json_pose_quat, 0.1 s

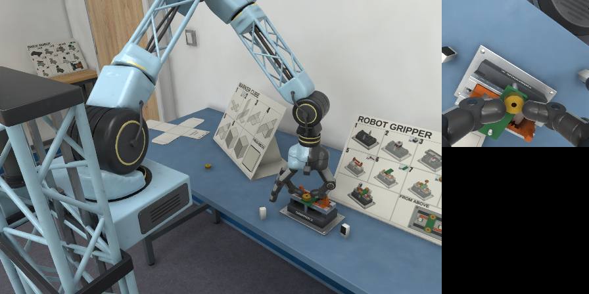R 540 -221 96, 0 0 -100, -37 93 0, 17, tips 0 -23 158, 30 95 176, 0 18 161, -30 94 176. Base. Camera -289 -628 717, 67 60 -44, 64 -77 -6
{"arm": {"position": [0.540, -0.221, 0.096], "rotation": [0.002, 0.191, -0.982, -0.002], "gripper": 0.017, "thumb": [0.000, -0.023, 0.158], "index": [0.030, 0.095, 0.176], "middle": [0.000, 0.018, 0.161], "ring": [-0.030, 0.094, 0.176]}, "base": [0.000, 0.000, 0.000]}

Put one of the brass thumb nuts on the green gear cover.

{"arm": {"position": [0.541, -0.221, 0.096], "rotation": [0.003, 0.287, -0.958, -0.003], "gripper": 0.019, "thumb": [0.000, -0.024, 0.159]}}
